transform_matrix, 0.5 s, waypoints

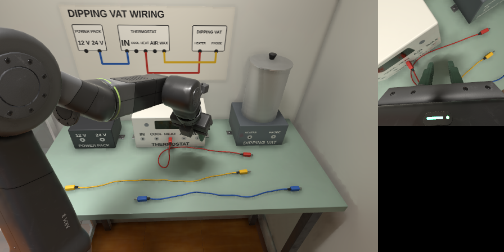R 562 -41 120, 43 2 -90, 2 -100 -1, 32. Camera 43 -270 593, 71 35 -61, 45 -89 2
matrix: 0.901 0.019 0.434 0.562 0.012 -1.000 0.018 -0.041 0.434 -0.011 -0.901 0.120; gripper: 0.032

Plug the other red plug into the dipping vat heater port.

matrix: 0.820 -0.388 0.422 0.592 -0.366 -0.921 -0.136 -0.092 0.441 -0.043 -0.896 0.114; gripper: 0.030
